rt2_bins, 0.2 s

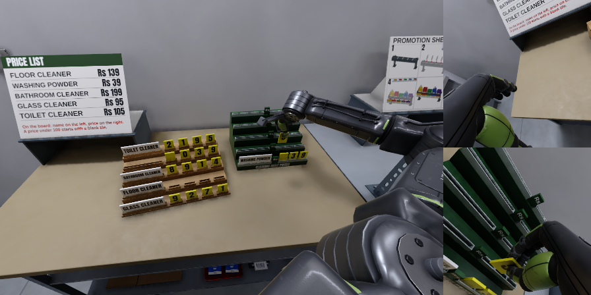R 415 -587 155, -11 -33 -94, 89 -45 5, 1, tips 15 38 124, 24 54 125, 6 54 125, -10 43 56, -22 41 51. L 450 275 335, 0 0 -100, -100 0 0, 96, tips 15 12 123, 21 -106 124, 4 -106 125, -13 -107 122, -28 -104 102. Base. Head -36 40. Camera 90 -51 570, 62 -45 -64, -59 -81 0

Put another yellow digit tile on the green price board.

0 118 92 121 127 128 126 255 128 128 128 128 128 128 128 128 128 128 128 128 128 128 128 128 128 128 128 128 128 0 128 128 128 128 128 128 128 128 128 128 128 128 128 128 128 128 128 128 128 128
